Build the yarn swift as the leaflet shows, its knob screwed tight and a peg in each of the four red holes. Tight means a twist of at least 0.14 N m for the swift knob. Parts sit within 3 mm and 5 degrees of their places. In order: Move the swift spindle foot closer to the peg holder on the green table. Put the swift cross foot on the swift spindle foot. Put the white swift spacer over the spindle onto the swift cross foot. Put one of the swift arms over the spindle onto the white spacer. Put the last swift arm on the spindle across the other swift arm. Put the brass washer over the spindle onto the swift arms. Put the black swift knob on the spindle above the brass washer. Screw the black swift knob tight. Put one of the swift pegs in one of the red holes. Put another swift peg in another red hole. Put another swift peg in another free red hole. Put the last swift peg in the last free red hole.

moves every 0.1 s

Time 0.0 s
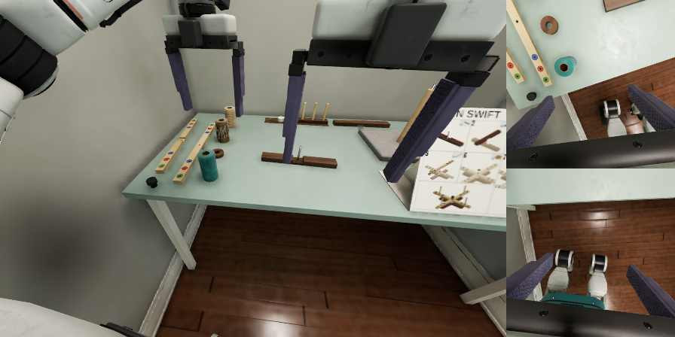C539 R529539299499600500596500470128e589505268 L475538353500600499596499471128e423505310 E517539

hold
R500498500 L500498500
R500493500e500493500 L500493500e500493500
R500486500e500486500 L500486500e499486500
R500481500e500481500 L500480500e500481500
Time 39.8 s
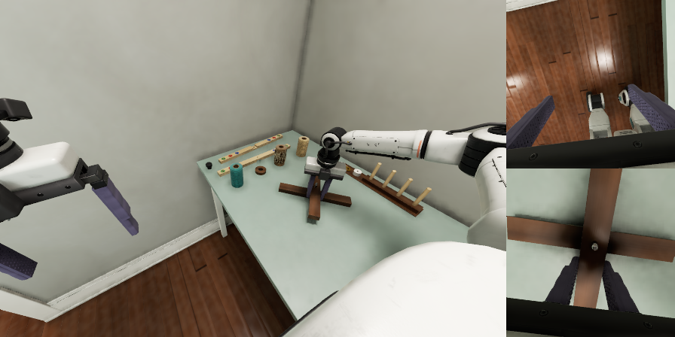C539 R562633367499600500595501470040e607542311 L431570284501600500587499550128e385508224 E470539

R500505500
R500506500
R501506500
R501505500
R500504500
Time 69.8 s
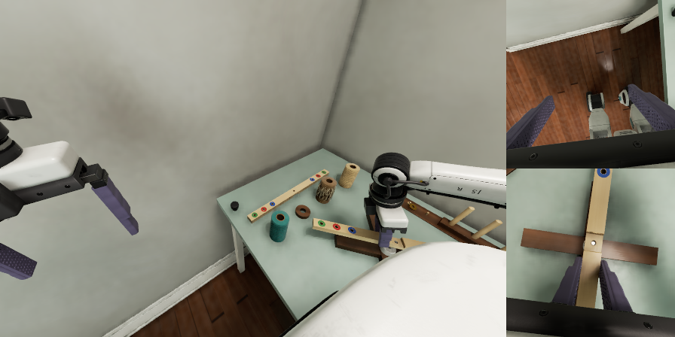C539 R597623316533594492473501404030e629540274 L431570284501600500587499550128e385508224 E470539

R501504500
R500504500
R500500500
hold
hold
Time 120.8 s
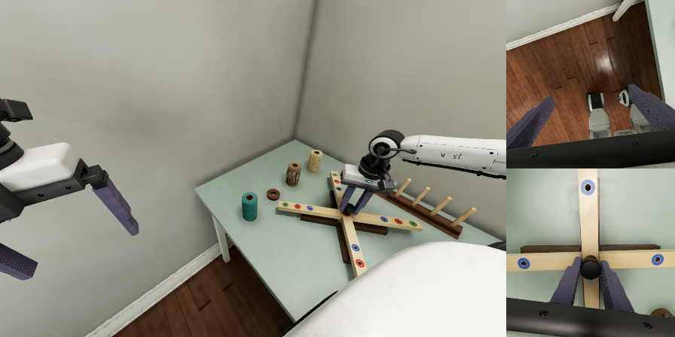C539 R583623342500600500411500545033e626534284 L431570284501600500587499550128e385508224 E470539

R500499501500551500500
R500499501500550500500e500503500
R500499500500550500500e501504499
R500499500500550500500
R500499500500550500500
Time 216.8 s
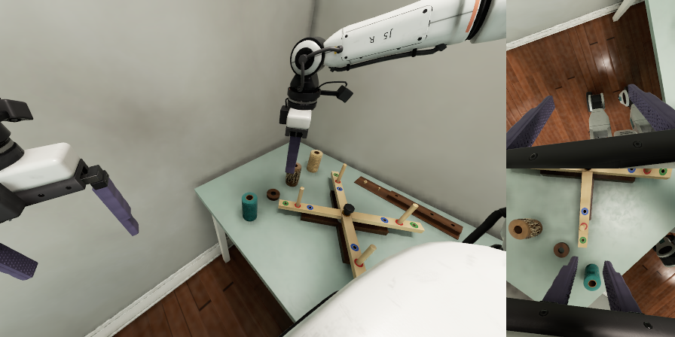C539 R527578348500600501472501404044e587491306 L431570284501600500587499550128e385508224 E470539

hold
hold
hold
hold
hold
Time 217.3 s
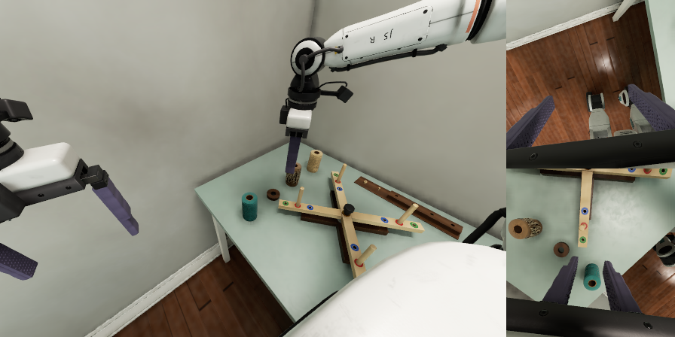C539 R527578348500600501472501404044e587491306 L431570284501600500587499550128e385508224 E470539

hold
hold
hold
hold
hold
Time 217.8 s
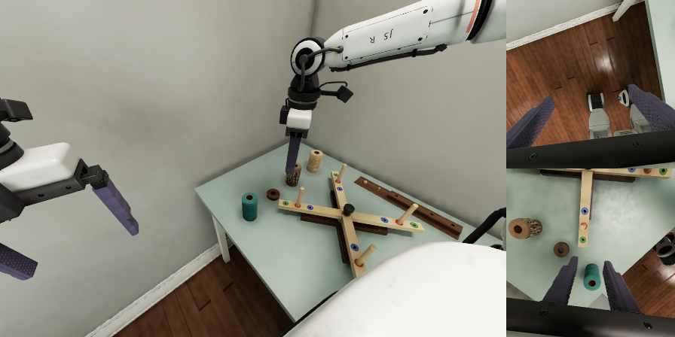C539 R527578348500600501472501404044e587491306 L431570284501600500587499550128e385508224 E470539

done
